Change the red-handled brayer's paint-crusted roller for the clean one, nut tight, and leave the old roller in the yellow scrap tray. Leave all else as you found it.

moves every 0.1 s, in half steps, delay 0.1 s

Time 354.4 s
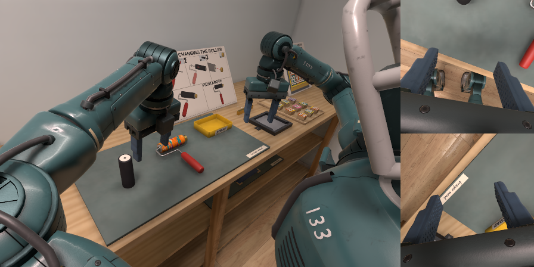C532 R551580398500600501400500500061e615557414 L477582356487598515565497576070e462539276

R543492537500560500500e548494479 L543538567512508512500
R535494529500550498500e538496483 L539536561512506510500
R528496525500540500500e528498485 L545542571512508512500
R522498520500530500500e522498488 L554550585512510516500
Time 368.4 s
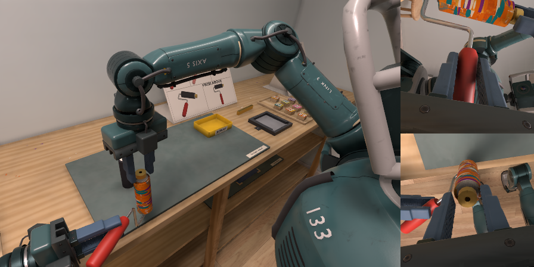C532 R473584336501600498578501562033e539521372 L468598316586498551497400502024e462601226

R502500500502622498500
R500498500500620500500e509472466
R500500500500612500479
R500500500500572500500
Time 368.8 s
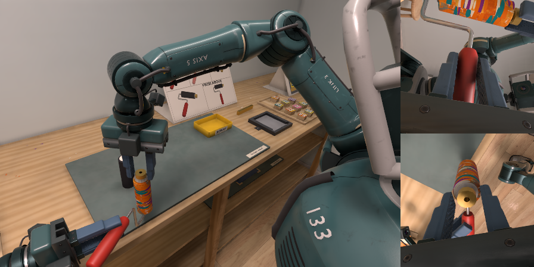C532 R473584337499600499595500469033e542514364 L468598316586498551497400502024e462602226

R500500500500528500500
hold
R500500500500492500500
R500500500500450500500
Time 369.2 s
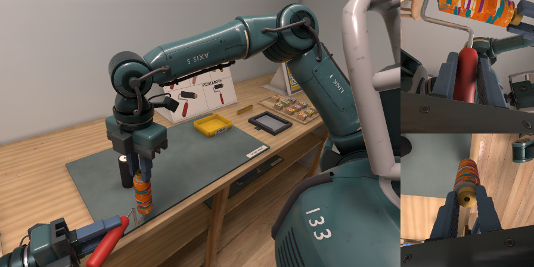C532 R473584337499600499586500449022e542514363 L468598316586498551497400502024e462602226

R500500500500406500500
R500500502500384500500
R500500502500380500500
R500500502500378500500
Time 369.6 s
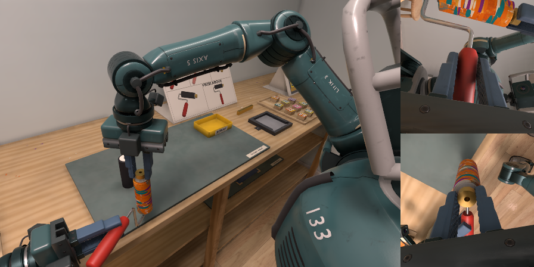C532 R473584336500600499600500503022e541517368 L467598316586498551496400502024e462602226

R500500500500378500500
R500500500500378500500e492522518
R500500500500380502500
R500500500500380502500
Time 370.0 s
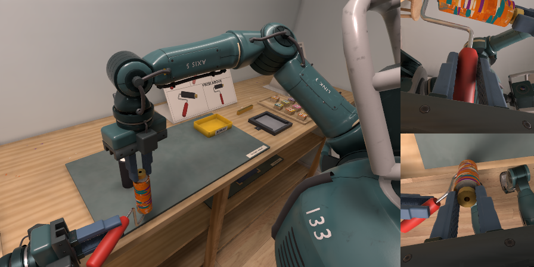C532 R473584336501600499552501585022e538524374 L467598316586498551496400502024e462602226

R500500500500378500500
R500500500500378500500
R500500500500378500500
R502500500500378502500e494518510
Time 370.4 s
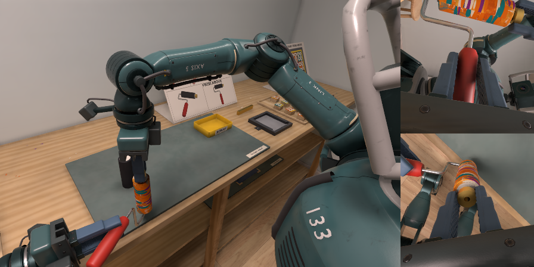C532 R473584336501600499467501594022e536530377 L467598316586498551497400501024e462602226

R500500500500378502500
R500500500500378502500
R500500500500378502500
R500500498500378502500
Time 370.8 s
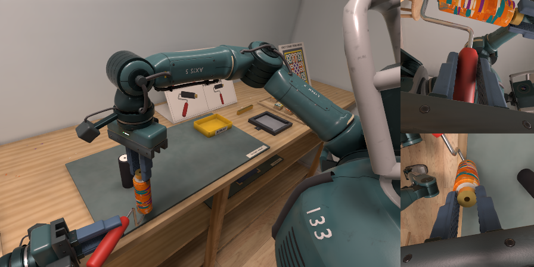C532 R473584337501600500410501545022e535533379 L468598316586498551497400501024e462601226

R500500498500378502500
R500500498500378500500e494516502
R500500500500378500500
R500500498500378502500
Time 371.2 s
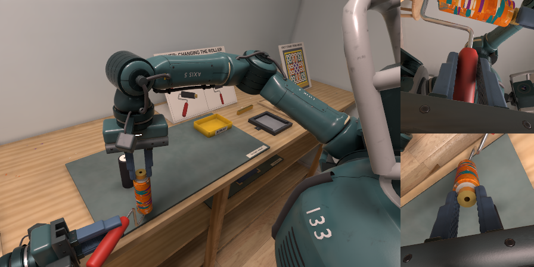C532 R473584337500600500414500449022e534539380 L468598316586498550497400501024e462601226

R500500500500378502500
R500500500500378500500
R500500500500388500514
R500500500500428500510
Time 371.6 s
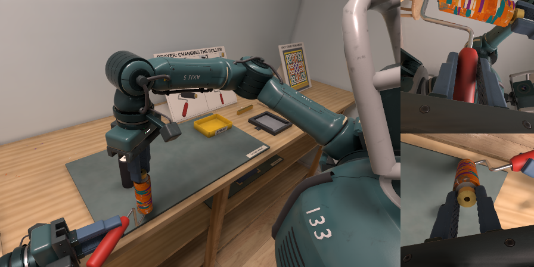C532 R473584337500600500484500401022e532543381 L468598316586498551497400502024e462601226

R500500500500472500500
hold
hold
hold
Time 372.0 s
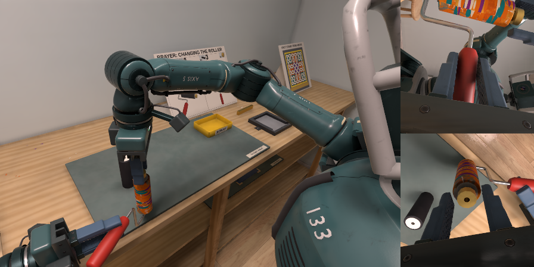C532 R473584337500600500506500400036e532543381 L467598316586498551497400502024e462601226

hold
hold
hold
R502500500500548500500e504488500
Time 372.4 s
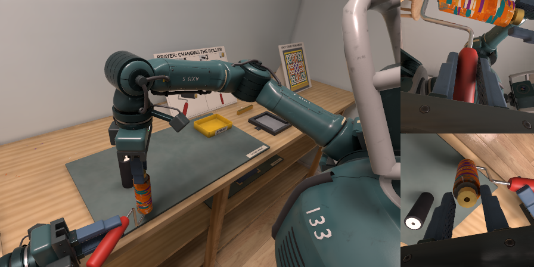C532 R473584337500600500506500400032e532543381 L468598316586498551497400502024e462601226

R502500500500598500500
R500498500500620500500
R500500500500622500500
R500500498500622500500
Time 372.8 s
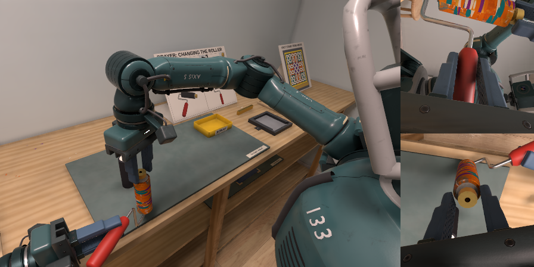C532 R473584337500600500434500425032e533540380 L467598316586498551497400502024e462601226

R500500500500620500500e508474494
R500500500500622498500
R500498500500622500500
R500500500500620500500
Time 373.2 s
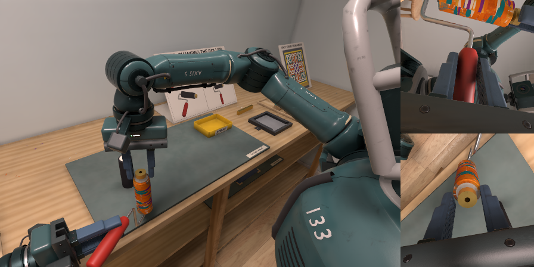C532 R473584336500600500400500503032e535535379 L468598316586498551497400502024e462602226

R502500500500622500500
R500500500500622500500
R500500500500620500500
R500500500500620500500e508472488
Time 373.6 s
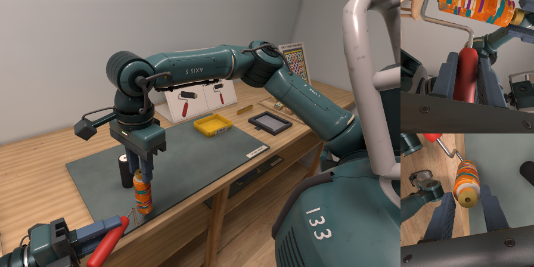C532 R473584336501600500431501572032e536532378 L468598316586498551497400502024e462602226

R500500500500622500500
R500498500500622500500
R500500500500622500500
R500500500500622500500
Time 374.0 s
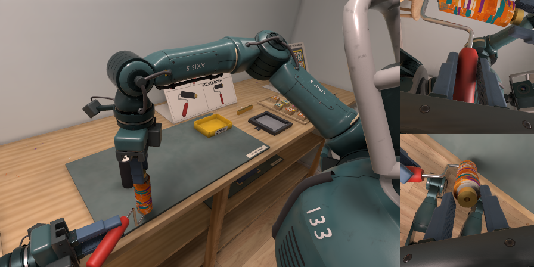C532 R473584336501600499512501599032e538527376 L467598316586498551497400502024e462601226

R500500500500620500500e510472478
R502500500500620498500
R500498500500622498500
R500498500500622500500
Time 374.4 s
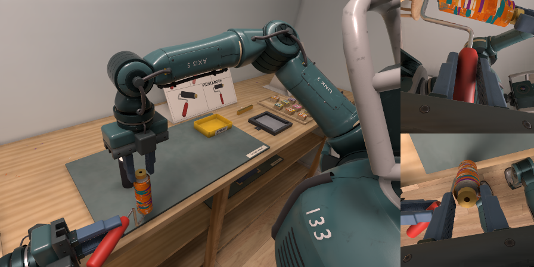C532 R473584337501600499584500554032e539521372 L468598316586498551497400502024e462602226

R500500500500620500500
R502500500500620500500
R500500500500612500479e507472466
R500500498500572500500
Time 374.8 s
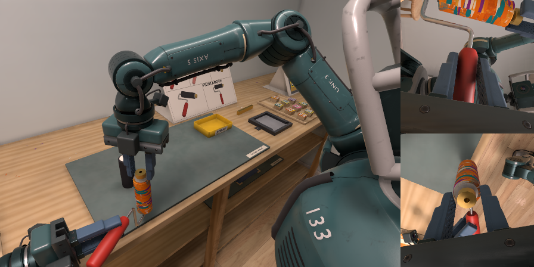C532 R473584337499600499595500470032e541516367 L467598316586498551497400502024e462602226

R500500498500528500500
R500500500
R500500500500492500500
R500500500500450500500
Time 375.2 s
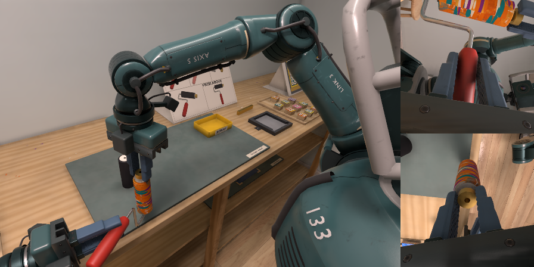C532 R473584337499600499587500450022e542514363 L467598316586498551496400502024e462602226

R500500500500406500500
R500500500500384500500
R500500500500380500500
R500500500500378500500
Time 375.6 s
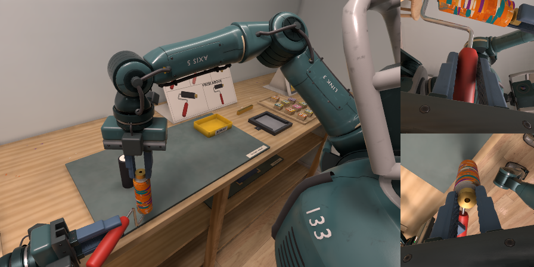C532 R473584337500600499599500515022e541517368 L468598316586498551497400501024e462602226

R500500500500378500500
R500500500500380500500
R502500500500378500500e492522516
R500500500500378500500
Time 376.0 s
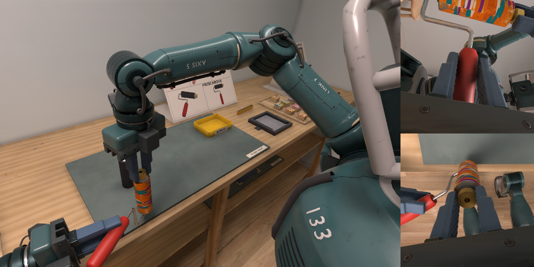C532 R473584336501600499551501586022e539524373 L468598316586498551497400501024e462602226

R500500500500378500500
R500500500500378500500
R500500500500378500500
R500500500500378500500
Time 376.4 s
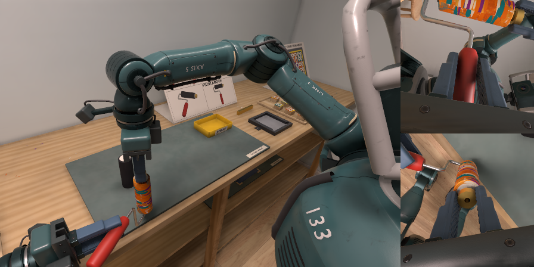C532 R473584336501600499466501594022e537529377 L468598316586498551497400501024e462602226

R500500500500380502500e494518508
R500500500500378502500
R500498500500378502500
R500500500500380500500
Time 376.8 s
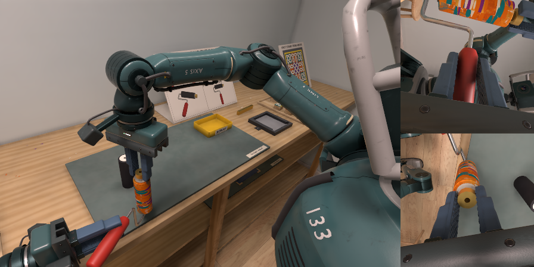C532 R473584336501600500402501522022e535535379 L467598316586498551497400501024e462602226

R500500500500380500500
R500500500500378502500
R500500500500378502500e496512504
R500498500500378502500
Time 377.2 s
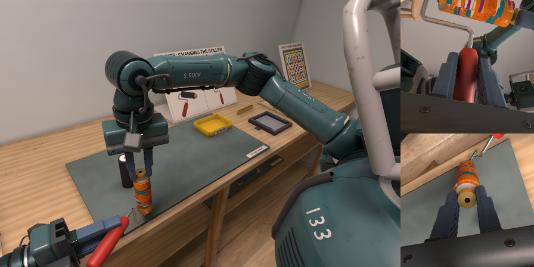C532 R473584337500600500414500448022e534539380 L467598316586498551497400502024e462602226

R500498500500378500500
R500500500500378500500
R500500500500386500514
R500500500500426502510
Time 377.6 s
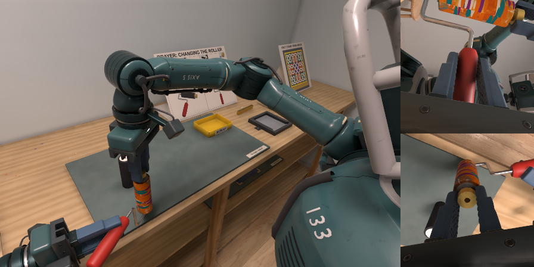C532 R473584337500600500495500400022e532543381 L467598316586498551497400501024e462601226

hold
R500500500500496500500
hold
hold
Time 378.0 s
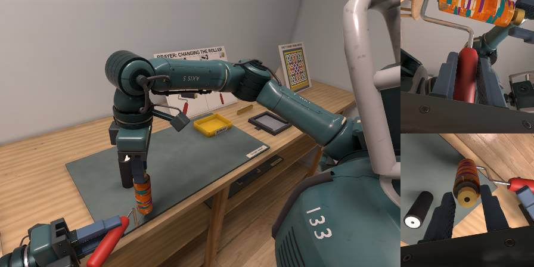C532 R473584337499600500508500400032e532543381 L468598316586498551497400502024e462601226

hold
R500500500500550500500
R500500500500598500500e506482498
R500500500500620500500
R502498500500622500500
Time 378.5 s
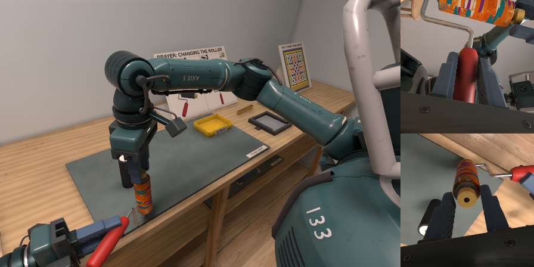C532 R473584337500600500474500403032e533541380 L467598316586498551497400502024e462601226

R500500500500622500500
R500500500500622500500
R500500500500622500500
R500498500500622500500e508476494
